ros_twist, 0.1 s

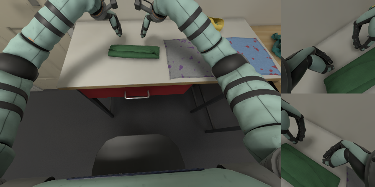R 636 -45 918, -11 34 -93, 98 -9 -15, 2, tips 13 31 104, 17 45 106, 4 47 105. L 646 64 918, -17 -32 -93, -98 8 16, 3, tips 13 -32 104, 18 -48 105, 3 -47 105. Base. Head -3 52. Camera 191 -4 1243, 41 -4 -91, -6 -100 1

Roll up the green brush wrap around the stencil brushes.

right_twist: {linear: {x: 0.000, y: 0.000, z: 0.000}, angular: {x: 0.00, y: 0.00, z: 0.00}}
right_gripper: {position: 0.000}
right_thumb: {thumb_x: 0.000, thumb_y: 0.000, thumb_z: 0.000}
right_index: {index_x: 0.000, index_y: 0.000, index_z: 0.000}
right_middle: {middle_x: 0.000, middle_y: -0.015, middle_z: 0.001}
left_twist: {linear: {x: 0.007, y: -0.004, z: 0.004}, angular: {x: -0.04, y: 0.03, z: -0.01}}
left_gripper: {position: 0.000}
left_thumb: {thumb_x: -0.008, thumb_y: -0.019, thumb_z: -0.001}
left_index: {index_x: 0.000, index_y: 0.028, index_z: -0.005}
left_middle: {middle_x: 0.000, middle_y: 0.030, middle_z: -0.004}
cmd_vel: {linear: {x: 0.000, y: 0.000}, angular: {z: 0.00}}
head: {pan: 0.00, tilt: 0.00}
